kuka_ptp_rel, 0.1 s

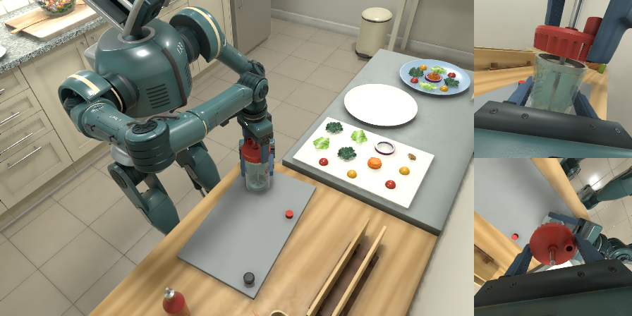R joints 102 14 -97 101 -79 84 -158, 395 9 1025, 0 0 -100, -89 45 0, 81. L joints 14 41 -54 117 -48 1 -97, 403 -1 947, 53 -85 0, -85 -53 -1, 71. Torso joints 422. Base. Camera 791 -590 1715, -43 56 -71, 83 55 -7

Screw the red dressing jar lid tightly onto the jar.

R: PTP_REL {A1 -0.27, A2 -0.12, A3 -0.21, A4 -0.12, A5 -0.29, A6 -0.23, A7 -0.01}
R: GRIP(75.5)
L: GRIP(55.0)
